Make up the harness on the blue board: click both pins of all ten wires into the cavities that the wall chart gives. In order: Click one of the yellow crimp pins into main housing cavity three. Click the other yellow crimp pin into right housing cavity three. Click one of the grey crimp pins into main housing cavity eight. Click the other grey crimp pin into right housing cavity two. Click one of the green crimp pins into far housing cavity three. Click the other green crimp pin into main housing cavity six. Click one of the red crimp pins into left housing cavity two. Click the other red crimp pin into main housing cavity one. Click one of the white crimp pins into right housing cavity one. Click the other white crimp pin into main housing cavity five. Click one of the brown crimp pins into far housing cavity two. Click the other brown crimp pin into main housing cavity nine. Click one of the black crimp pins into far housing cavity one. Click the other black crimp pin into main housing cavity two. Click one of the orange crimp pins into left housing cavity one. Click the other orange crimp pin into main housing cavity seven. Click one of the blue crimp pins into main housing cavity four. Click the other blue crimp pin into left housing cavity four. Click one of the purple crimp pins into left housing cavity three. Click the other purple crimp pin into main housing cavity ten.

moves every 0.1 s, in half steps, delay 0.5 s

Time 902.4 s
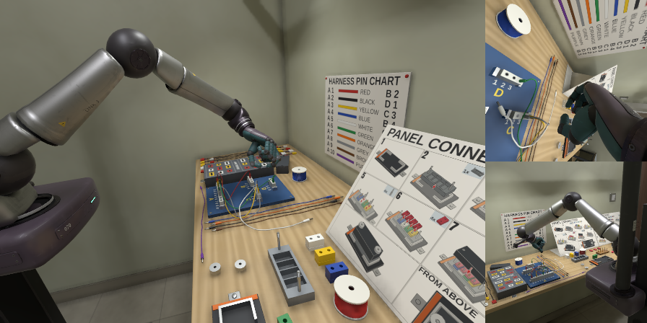C521 R509569412485582445597501475006t518532606i518562608m506543574r490540566l479539560e441480385

R533508443519542480500
R531510443520540477500
R529516444519538475500
R528522447520538473500
R526530452520536473500
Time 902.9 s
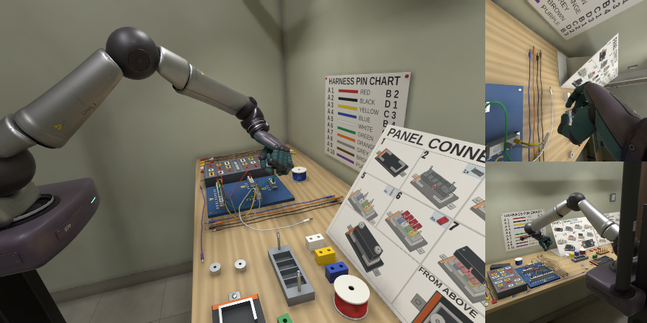C521 R515570402480590462586498449006t518532606i518562608m506543574r490540566l479539560e445481377

R522536458520536473500
R518542463520534473500
R515546466521534470500e513512481
R511550473523534469500
R510552475523532469500
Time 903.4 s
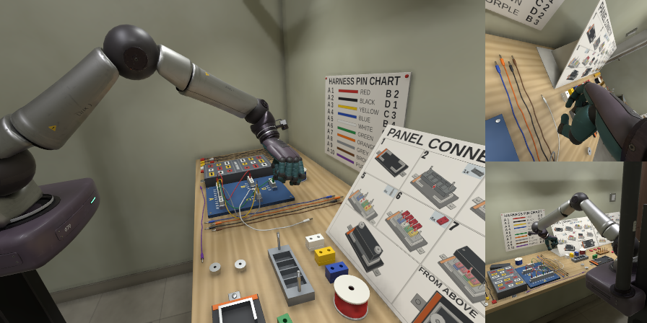C521 R523574390488598482565494424006t518532606i518562608m506543574r490540566l479539560e447481372

R510556475521530470500
R509558478518526474500
R508544483513518481500
hold
hold
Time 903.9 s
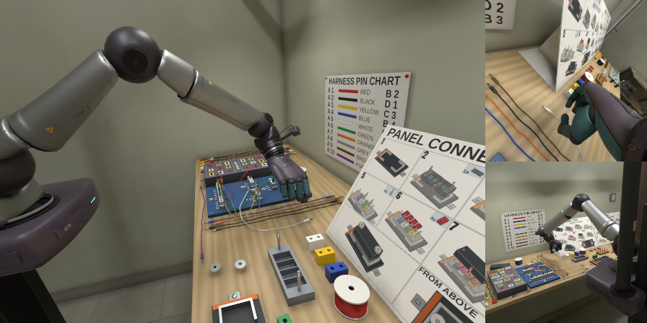C521 R528584384507600498543496410006t518532606i518562608m506543574r490540566l479539560e449483368

hold
hold
hold
hold
hold
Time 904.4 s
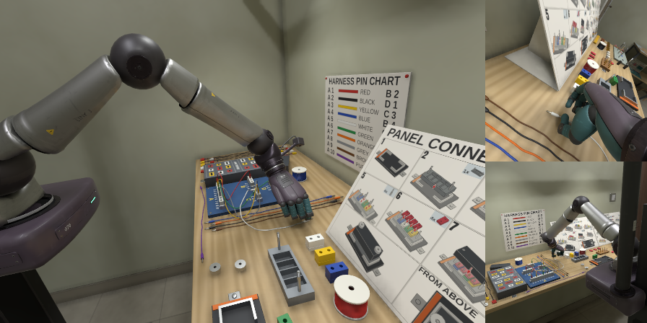C521 R530593381521597506530500405006t518532606i518562608m506543574r490540566l479539560e451486368

hold
hold
hold
hold
hold
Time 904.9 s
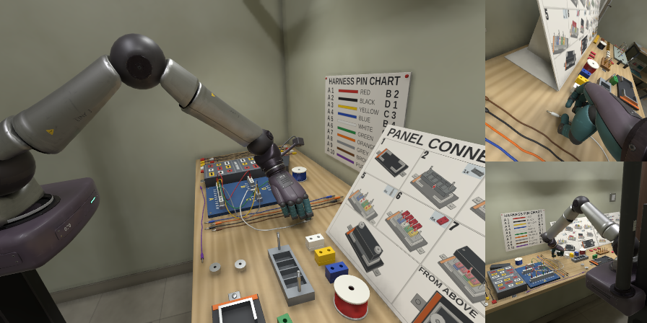C521 R530593381522597507529500404006t518532606i518562608m506543574r490540566l479539560e451486368

hold
hold
hold
hold
hold
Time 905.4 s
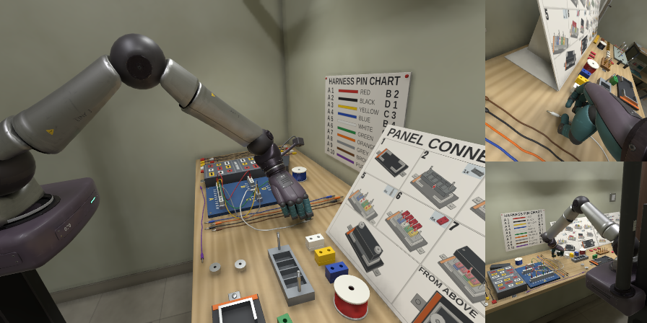C521 R530593381522597507529500404006t518532606i518562608m506543574r490540566l479539560e451486368

hold
hold
hold
hold
R499500498500498500500
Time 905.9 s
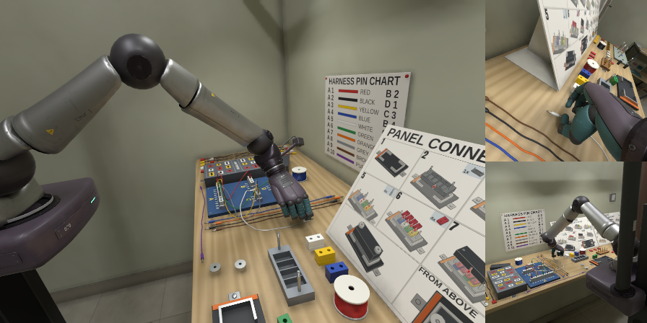C521 R530593381522597507529500404006t518532606i518562608m506543574r490540566l479539560e451486368

R509514500500494500500
R518528505500490500500
R518538505
R511538504
R502530499
